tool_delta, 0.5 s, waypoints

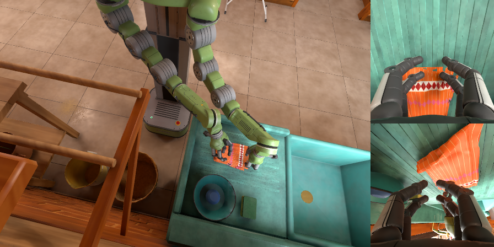R 248 866 213, 41 81 -42, 66 6 75, 16, tips 19 -16 146, 18 16 147, -18 16 147, -18 -16 147. L 404 921 201, 11 99 -3, -23 0 -97, 37, tips 19 27 147, 18 -26 147, -18 -25 146, -18 25 146. Camera 938, 5 91 40, 100 -6 0

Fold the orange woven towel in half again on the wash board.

R500500501t500500500i500500499m500500499r500500499 L500503502500500500505t500502500i500497500m500490501r500510501
